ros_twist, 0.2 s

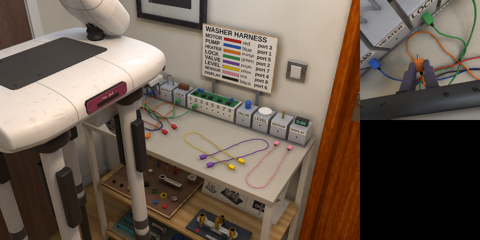R 768 271 86, 31 -15 -94, -44 -90 0, 17. Base. Camera -544 -790 965, 70 49 -52, 57 -82 -1

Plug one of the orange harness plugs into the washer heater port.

twist: {linear: {x: 0.111, y: 0.024, z: -0.035}, angular: {x: -0.03, y: -0.02, z: 1.13}}
gripper: {position: 0.000}
cmd_vel: {linear: {x: 0.000, y: 0.000}, angular: {z: 0.00}}
